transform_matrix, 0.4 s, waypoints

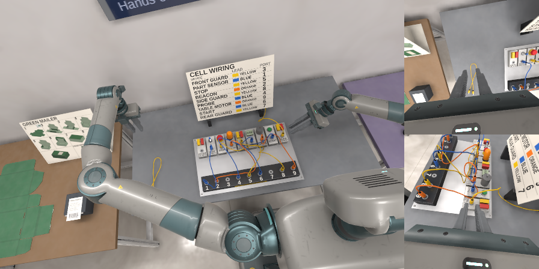R 541 -114 97, 0 64 -77, 100 0 0, 21. L 598 623 278, 0 0 -100, 0 -100 0, 26. Base. Camera 29 250 1163, 47 7 -88, -13 -98 -15
right matrix: 0.000 1.000 0.001 0.541 0.767 0.000 0.642 -0.114 0.642 0.001 -0.767 0.097; gripper: 0.021
left matrix: 1.000 0.004 0.002 0.598 0.004 -1.000 -0.001 0.623 0.002 0.001 -1.000 0.278; gripper: 0.026
base: 0.000 0.000 0.000

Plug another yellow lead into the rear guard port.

right matrix: 0.000 1.000 0.000 0.542 0.765 0.000 0.644 -0.083 0.644 0.000 -0.765 0.059
left matrix: 1.000 0.004 0.002 0.599 0.004 -1.000 -0.001 0.623 0.002 0.001 -1.000 0.278
